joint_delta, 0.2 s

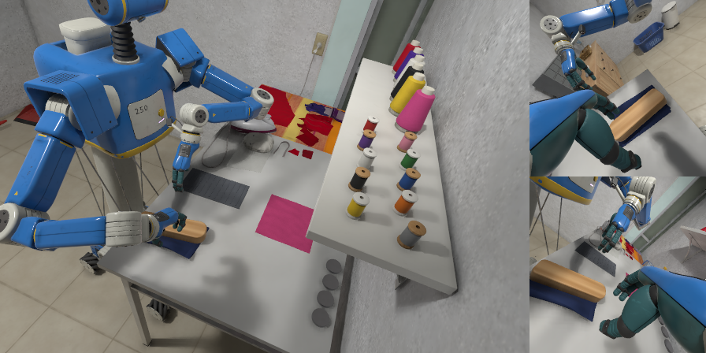R joints 13 56 3 110 102 -92 -56, 442 -278 180, 1 14 -99, 6 99 14, 50, tips 16 14 125, 21 79 125, 4 80 126. L joints 66 34 -66 135 57 -77 42, 325 -75 179, -3 7 -100, -38 92 8, 80, tips 15 1 124, 21 -94 126, 4 -94 125. Torso joints 622. Base. Camera 818 -646 917, -25 69 -68, 87 47 16

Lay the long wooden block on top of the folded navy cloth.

done
